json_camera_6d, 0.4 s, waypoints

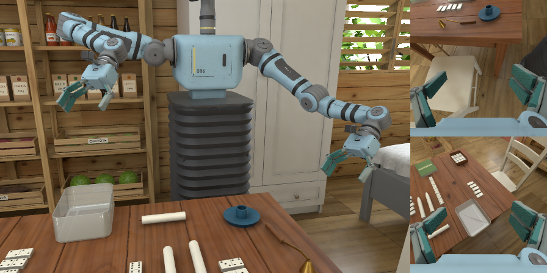R -332 -76 812, -25 82 -52, -93 -6 36, 120. L 405 119 903, -61 77 -21, -40 -7 91, 120. Camera 438, 0 -96 -27
{"right": {"position": [-0.332, -0.076, 0.812], "rotation": [-0.263, -0.574, -0.775, -0.932, -0.057, 0.358], "gripper": 0.120}, "left": {"position": [0.405, 0.119, 0.903], "rotation": [-0.683, -0.640, -0.353, -0.405, -0.071, 0.912], "gripper": 0.120}}

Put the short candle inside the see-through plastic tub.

{"right": {"position": [-0.332, -0.073, 0.814], "rotation": [-0.263, -0.575, -0.775, -0.932, -0.056, 0.358], "gripper": 0.120}, "left": {"position": [0.405, 0.122, 0.904], "rotation": [-0.683, -0.640, -0.352, -0.404, -0.071, 0.912], "gripper": 0.120}}
